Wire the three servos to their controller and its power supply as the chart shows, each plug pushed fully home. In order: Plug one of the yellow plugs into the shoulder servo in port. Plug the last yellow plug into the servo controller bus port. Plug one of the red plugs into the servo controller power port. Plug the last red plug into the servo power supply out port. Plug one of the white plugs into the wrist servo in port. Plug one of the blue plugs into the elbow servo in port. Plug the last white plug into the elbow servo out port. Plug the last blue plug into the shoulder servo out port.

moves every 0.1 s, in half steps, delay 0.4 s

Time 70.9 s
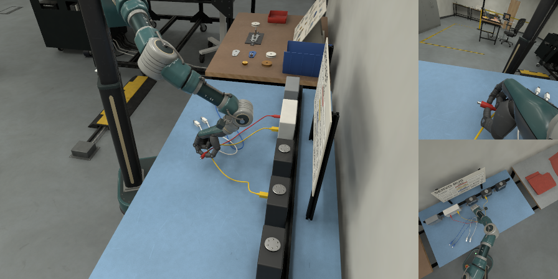C539 R489697470479593469417500556001t518534607i519556608m507544565r490541558l479540552e457607485

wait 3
R488476522496504498500
R480454546489512497500
R482446562473526492500t501510495i502491495r500501500l500501500
R490450568461540491500t501511494i502489494
R503460569456548486500t501513493i502488493
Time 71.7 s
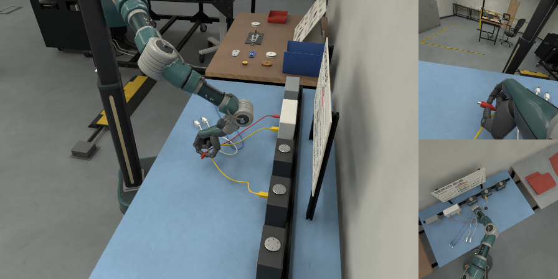C539 R489697471479593469417500556002t518534607i519556608m507545563r490542556l478541551e456605484

R513472568458550482500t501515492i502487492
R517480564461552479500t502514493r500501499
R521484566464552476500t502509496i499492496m500501499
R525486564467554477500
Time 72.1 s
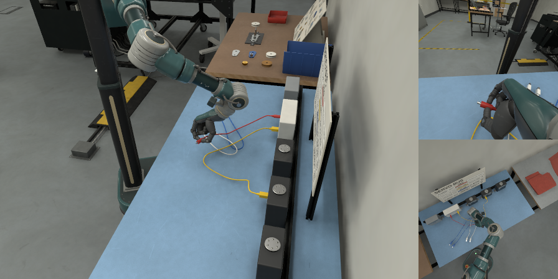C539 R486687481477587456428515568001t518534606i519556608m507545563r490542556l478542551e451597480

R530490566468556475500t502510495i500491495
R532494566472558474500t502512494i501490494e514508506
R535494566475558474500t502510495i501491495e520510509
R535496566478560477500t502511494i501490494
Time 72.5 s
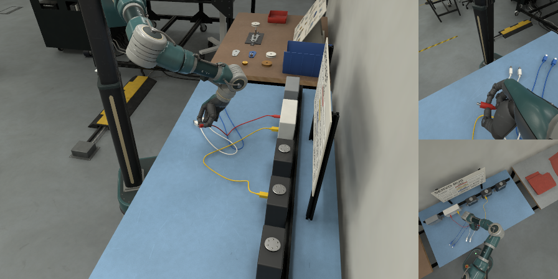C539 R490682494470576442462546580001t517534607i521555608m507545563r490543556l478542551e451595480

R535500569482562478500t502513493i502488493
R538500569485562478500t502515492i502487492
R538500569485564481500t502516491i503485491
R537502570488566484500t502518489i504484489
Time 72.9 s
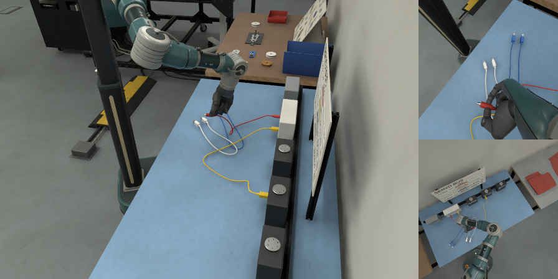C539 R497680508459570442506566575002t518534607i520556608m507546562r490543556l478542551e454597481

R537504570490566484500
R537506567490566487500t502518490
R537508567490566490500
R537508567492566491500
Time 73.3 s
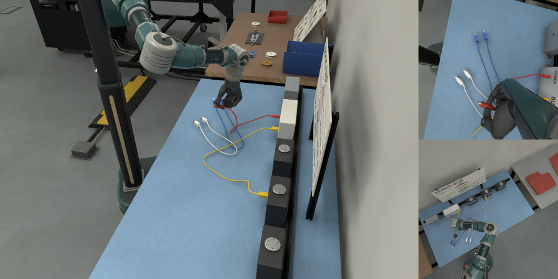C539 R505680523445571455546570554001t518534607i519555608m507546562r490543556l478542551e459603485

R537508565492566491500
R537510562490568493500
R537512559490568493500
R538512555490566493500
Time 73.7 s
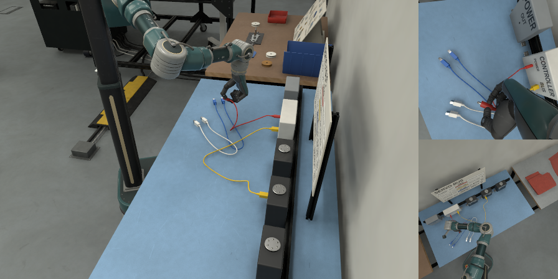C539 R514682541435574483573567514001t518534606i519555608m507546562r490543556l478542551e467613493

R540512553489566491500e530526543
R541514549486566488500
R543514545485564487500
R543514542485564484500
